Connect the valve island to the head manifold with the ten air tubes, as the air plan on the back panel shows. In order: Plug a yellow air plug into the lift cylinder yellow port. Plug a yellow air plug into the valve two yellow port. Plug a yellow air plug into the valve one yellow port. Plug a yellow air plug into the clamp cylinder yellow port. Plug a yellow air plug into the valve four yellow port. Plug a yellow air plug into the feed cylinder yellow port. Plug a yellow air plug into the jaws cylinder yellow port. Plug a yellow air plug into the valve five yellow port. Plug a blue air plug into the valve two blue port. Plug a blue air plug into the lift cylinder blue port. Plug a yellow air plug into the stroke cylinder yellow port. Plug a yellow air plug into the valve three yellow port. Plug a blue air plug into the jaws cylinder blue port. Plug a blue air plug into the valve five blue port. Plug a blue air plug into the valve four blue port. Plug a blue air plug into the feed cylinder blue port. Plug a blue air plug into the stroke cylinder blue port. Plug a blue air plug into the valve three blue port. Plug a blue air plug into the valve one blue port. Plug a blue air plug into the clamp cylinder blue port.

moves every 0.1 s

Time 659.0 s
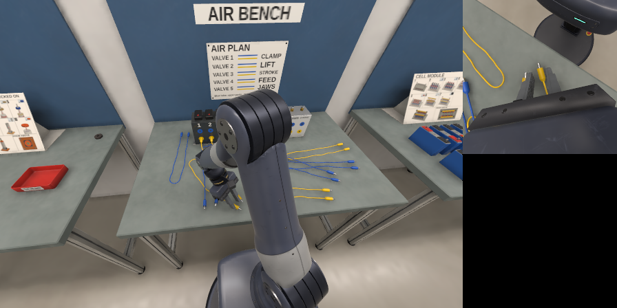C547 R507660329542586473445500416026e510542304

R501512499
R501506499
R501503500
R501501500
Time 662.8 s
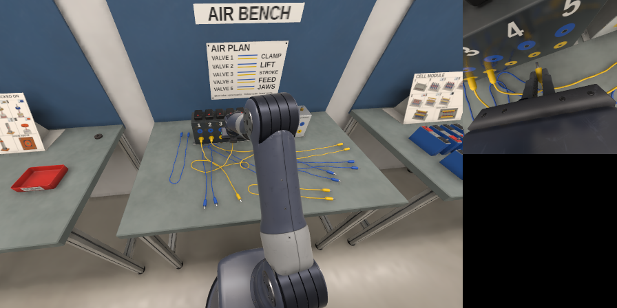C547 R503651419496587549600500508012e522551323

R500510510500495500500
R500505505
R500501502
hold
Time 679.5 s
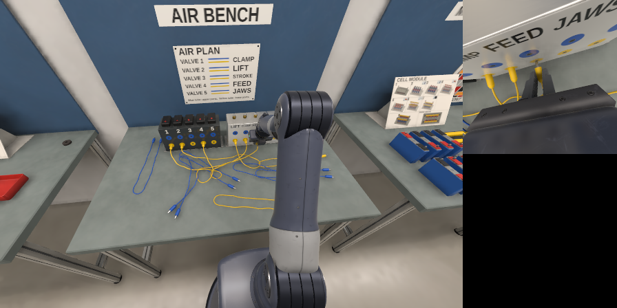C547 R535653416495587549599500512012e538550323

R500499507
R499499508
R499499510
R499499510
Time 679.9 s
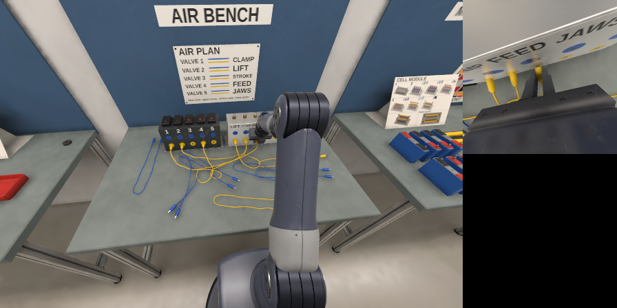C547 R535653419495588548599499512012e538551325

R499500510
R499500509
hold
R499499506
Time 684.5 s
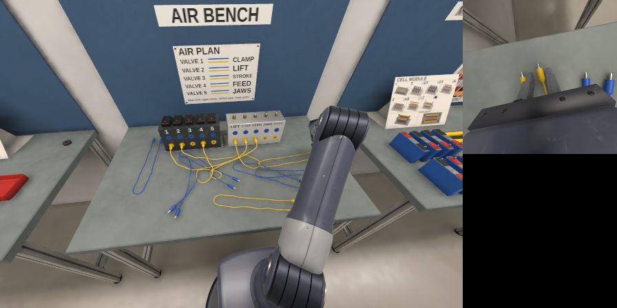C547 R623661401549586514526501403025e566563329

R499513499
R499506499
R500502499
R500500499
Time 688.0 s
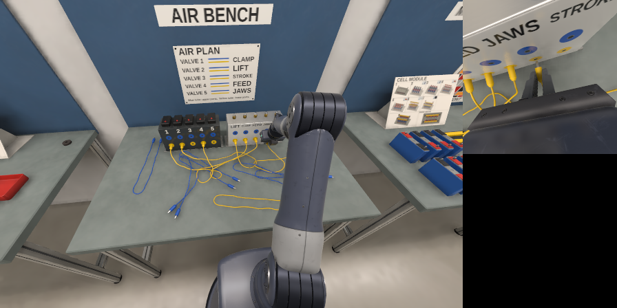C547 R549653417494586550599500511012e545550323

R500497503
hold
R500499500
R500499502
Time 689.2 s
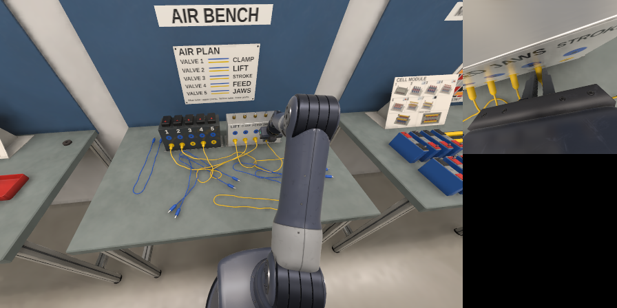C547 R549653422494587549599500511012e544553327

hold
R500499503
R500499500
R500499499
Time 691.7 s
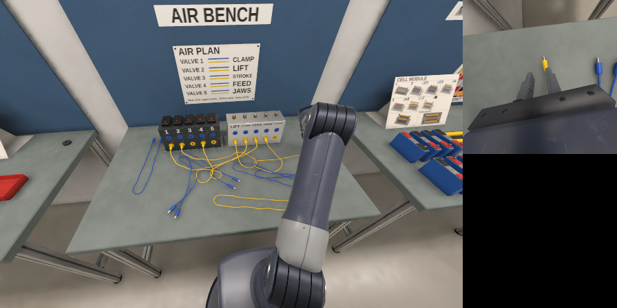C547 R612650411548586516532500405026e560562330

R521502498500509500500
R512501499500504500500
R506500499500502500500
R502500499
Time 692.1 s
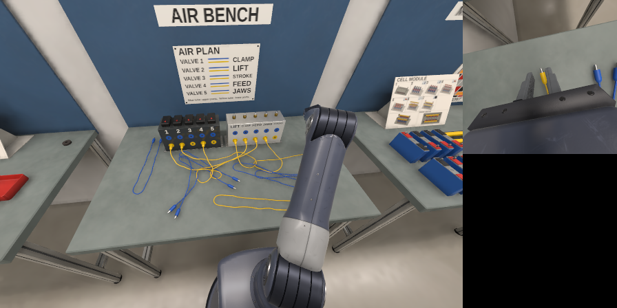C547 R618651410549586512523500403026e563565332

hold
R500499499
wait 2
R497506498
R494513497
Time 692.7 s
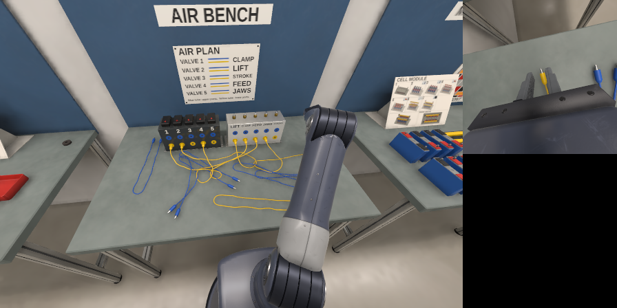C547 R618651410549586512523500403026e563565332

R494520497500499500500
R496522498
R498519498
R499513499
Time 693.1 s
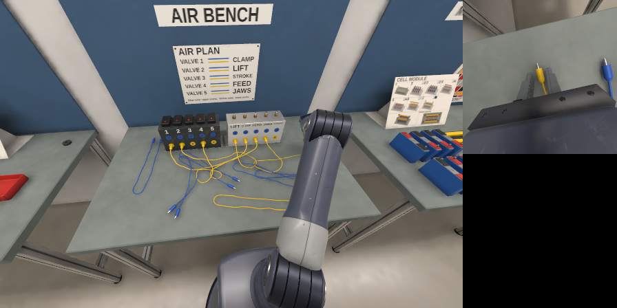C547 R616661410549586512524500403026e563568334

R500506499
R500502499
hold
R500500499501500500474
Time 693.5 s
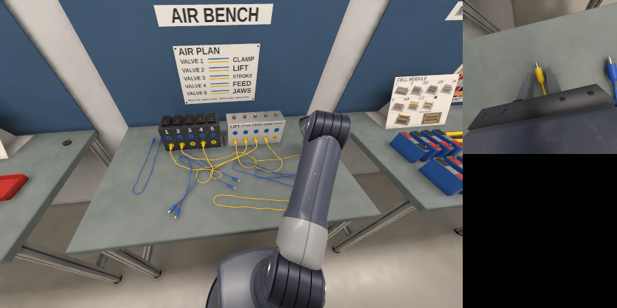C547 R616663410549586512524500403026e563569335

hold
hold
hold
hold
hold
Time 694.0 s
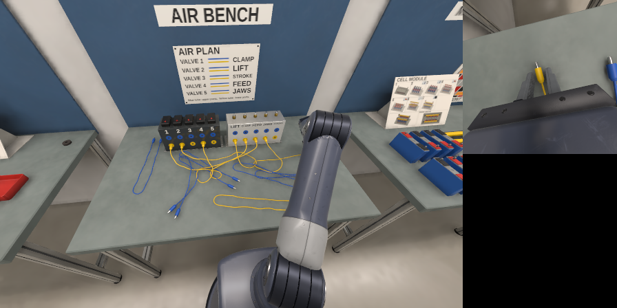C547 R616663410549586513524501403025e563569335

hold
hold
hold
hold
R499492499
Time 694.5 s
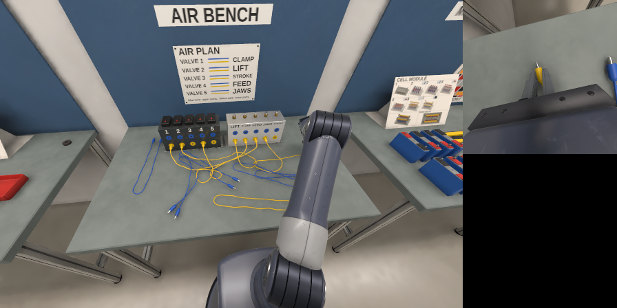C547 R616663410549586513524501403012e563569335

R497484499500499500500
R485475498500496500500
R471470497500493500500
R456472497500489500500
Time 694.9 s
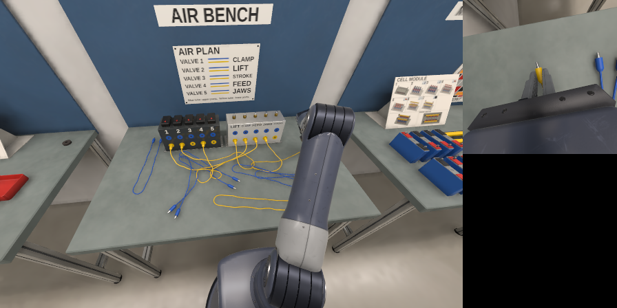C547 R607652409548586517531501405012e559562331

R447481496499487501500
R443487496499485501500
R442489496500484500500
R441490495500482500500
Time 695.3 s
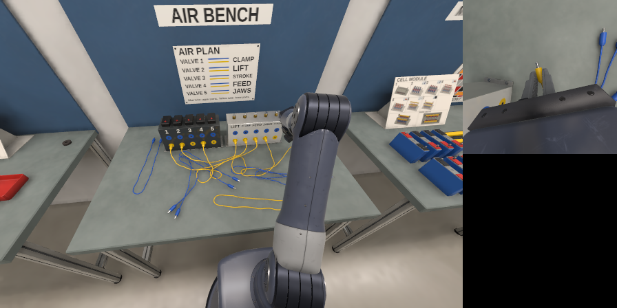C547 R583647407543586527553500415012e548551324

R441491495500481501500
R442492496500481501500
R442493496500480500500
R441495496500479500500
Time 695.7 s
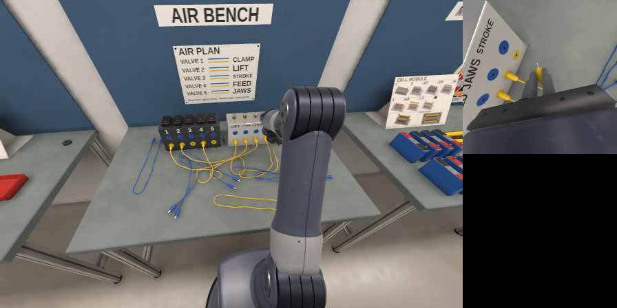C547 R557644406534586538575500434012e538545316

R442496496500479501500
R441498496499479501500
R442500495499480501500
R441502496500480501500
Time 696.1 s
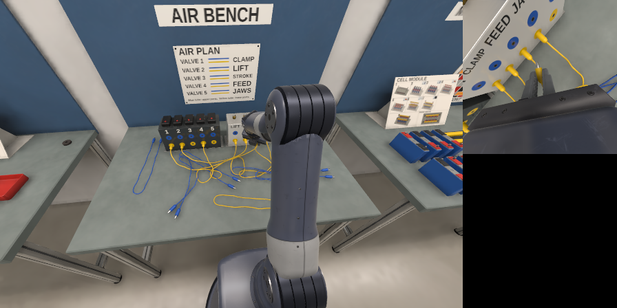C547 R532644404520587546592500460012e531542312

R443504496500480500500
R441505496500480500500
R443505496500482501500
R442505496500483501500
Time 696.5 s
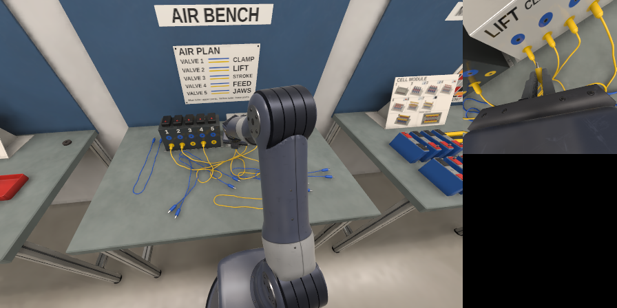C547 R506646402506587550599500488012e523542311

R443505498500484501500
R447507502500486501500
R456509506500490500500
R467510509500493500500
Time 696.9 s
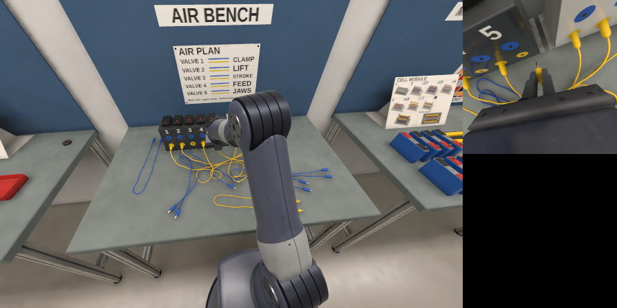C547 R484649404497587550600500506012e515546314

R477510511500494501500
R488508511500496501500
R495505509501498500500
R499503505
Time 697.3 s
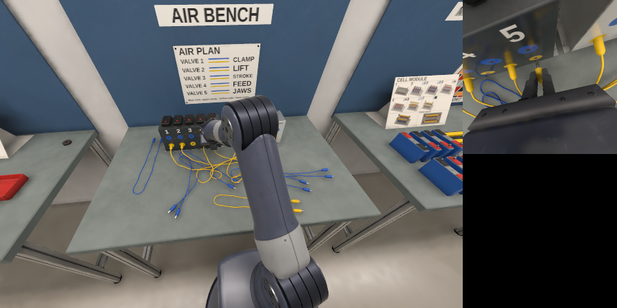C547 R479653408494587550599500511012e511551319

R500500502
hold
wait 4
R502499500
R503499500
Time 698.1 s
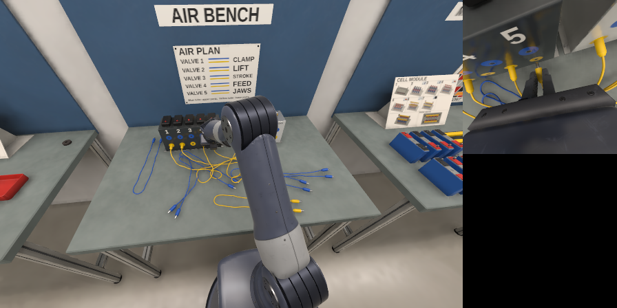C547 R479653409494586550599500512012e511552319

hold
hold
hold
R500499500
R499499502
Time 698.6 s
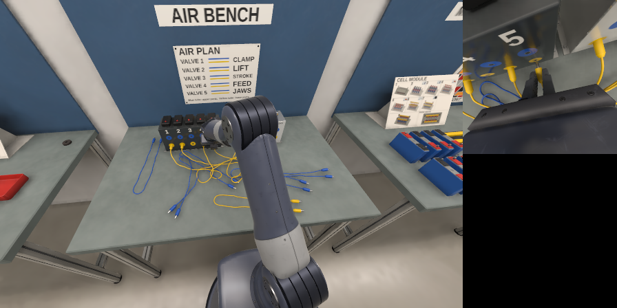C547 R480653409494586550599500511012e511552320

R499499502
hold
R500499502
R500499505
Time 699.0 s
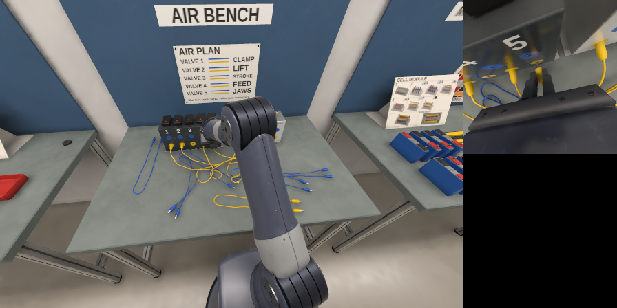C547 R479653411494586550599500511012e511552320

R500499507
R500499508500499501500
R500499509
R499499510
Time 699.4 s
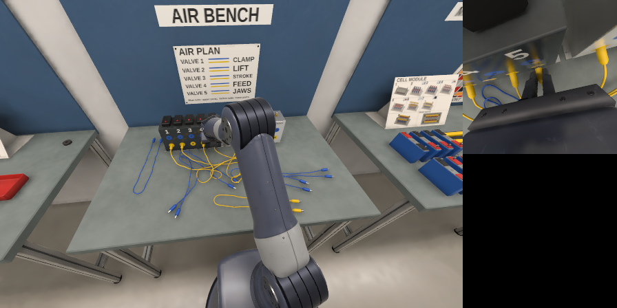C547 R479653413494587549599500512012e511554322

R499500510
R499500509
hold
R500499506
R500499502
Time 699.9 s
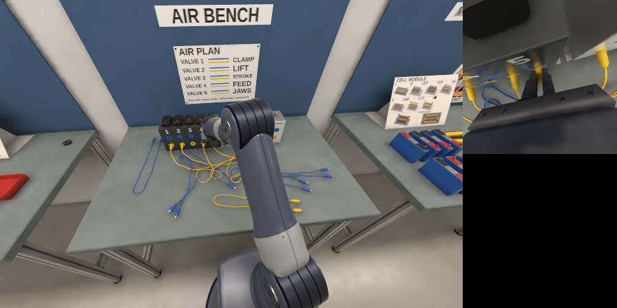C547 R479653414494587549599500512012e510555323

R500499499
R500499498
hold
hold
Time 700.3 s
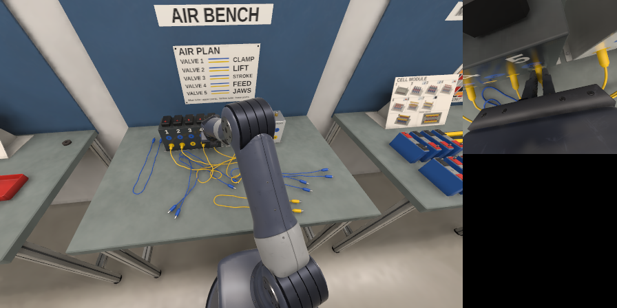C547 R479653413494586550599500512012e511554322

R501499499500500500513
hold
hold
hold
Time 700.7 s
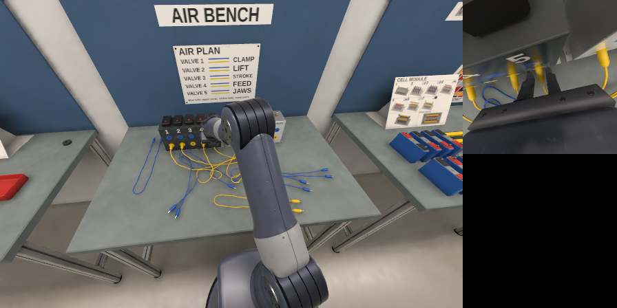C547 R479653413494587550599500512025e511554322

R501496497
R502491493
R503485485500504500500
R505481477500513500500
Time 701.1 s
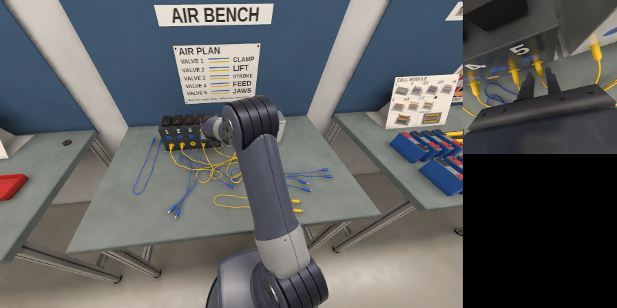C547 R479650410495587550600500510025e511551319

R508482471500522500500
R511489468500528500500
R513495467500533500500
R513499468500535499500
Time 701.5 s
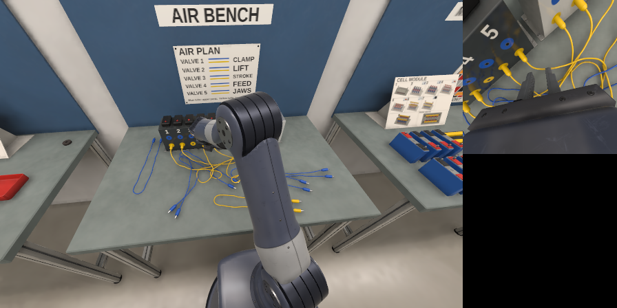C547 R484645396517587547594501465025e510546311

R513501469500537499500
R513503470500538500500
R513504472500538500500
R512504472500538500500
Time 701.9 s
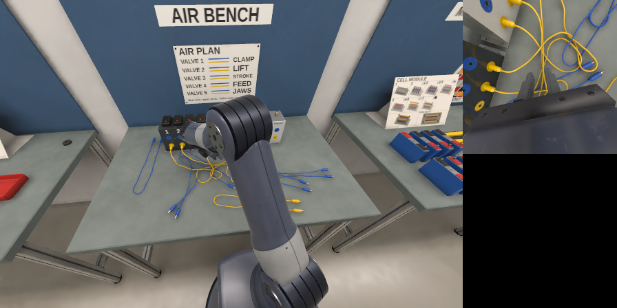C547 R489646383540586531560501420025e505546309

R512504472500538500500
R513504472499538500500
R513505472499538500500
R513505471500537500500
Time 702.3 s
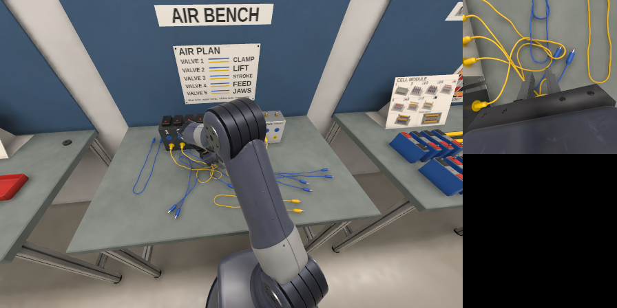C547 R494648373550587507514501401025e504549312

R513504470500535500500
R514504470500533500500
R512504472500528500500
R511503476499521500500
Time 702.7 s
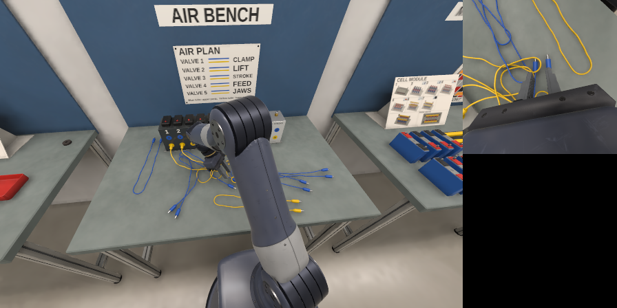C547 R499650360547587484466501406025e506549313

R509502481499515500500
R507502486500510500500
R504501491500506500500
R503500495500503500500
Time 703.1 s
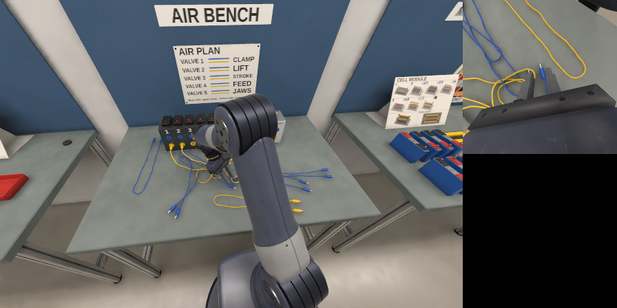C547 R502651354544586476450501413025e508547313

R502500497
hold
hold
hold
R501506498
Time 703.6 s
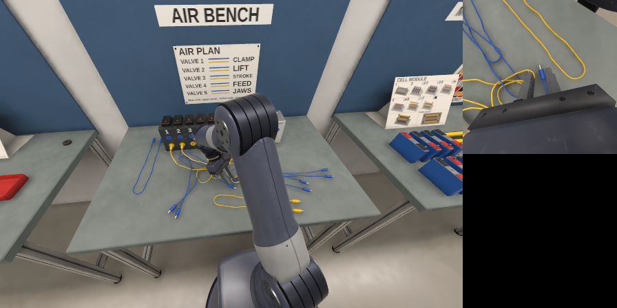C547 R502652353544586475450501413025e509547313

R501514497500501501500
R501520497
R501522498
R500518499
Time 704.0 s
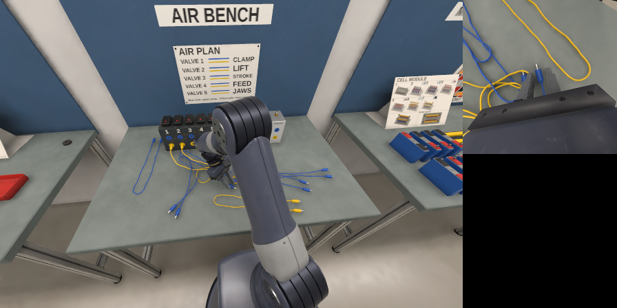C547 R502661352543587475449500414025e507550316

R501513499
R501507499
R501503499
hold
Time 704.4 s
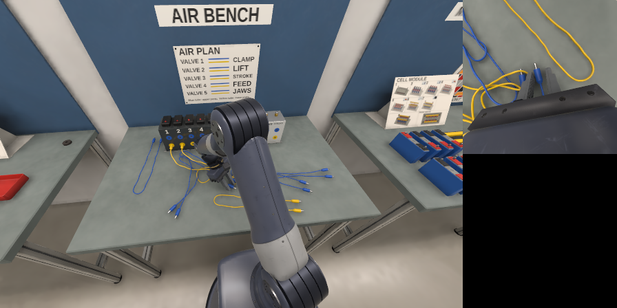C547 R502663353543587475449501414025e506552317

hold
R501502499500500500474
hold
hold
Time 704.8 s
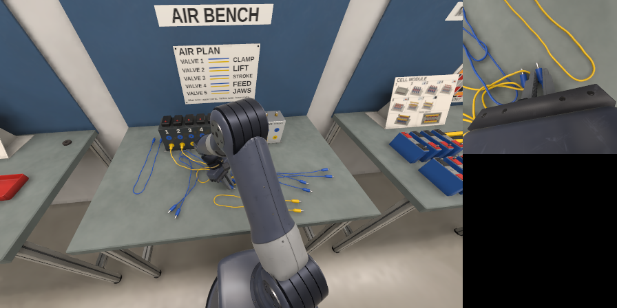C547 R502663353544587476449502414013e506552317

hold
hold
hold
R501501499
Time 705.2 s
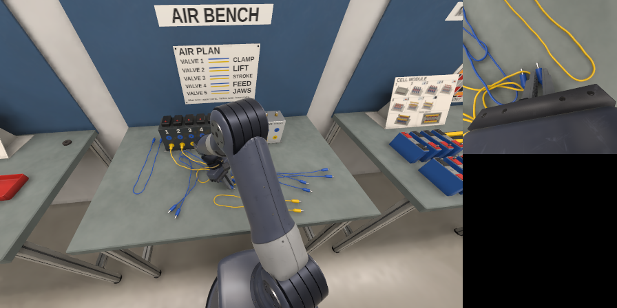C547 R502663353544587476449502414012e506552317

R501499499
R500497498
R501496499
R501496499
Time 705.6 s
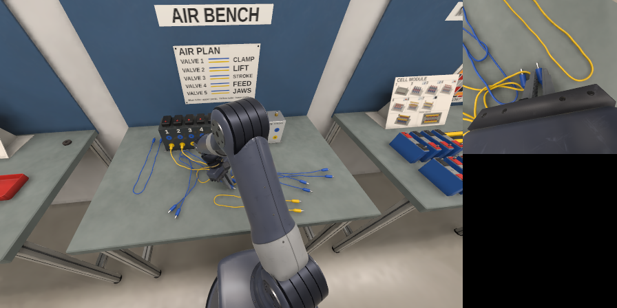C547 R502662353543587475449501414012e506551317

hold
hold
hold
R501492500500499500500
